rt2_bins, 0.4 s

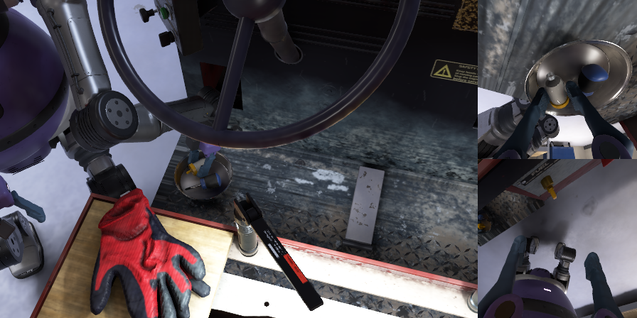R 404 -15 359, 0 0 -100, 0 -100 0, 100. L 259 396 41, 2 -31 -95, 100 6 0, 30. Camera 1001 179 1217, -50 22 -84, 48 87 -5

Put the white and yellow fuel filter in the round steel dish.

0 128 128 128 128 128 128 0 128 128 124 128 128 128 141
